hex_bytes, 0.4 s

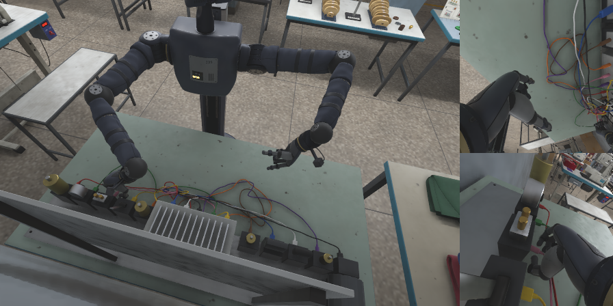R -403 834 359, -10 97 -24, -91 0 40, 13, tips 18 27 107, 17 67 107, 7 44 74, -10 40 66, -21 39 60. L 185 708 459, -94 34 3, -34 -94 1, 71, tips 15 12 123, 15 -105 124, 7 -43 74, -10 -40 66, -22 -39 60. Base. Camera 862, 4 82 57, 100 -5 0

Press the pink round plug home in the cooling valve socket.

7FF7FA817800800800DEE80080080080080080080080080080080080080080080080080080080080080043A800800800800800800800800800800800800800800800800800800
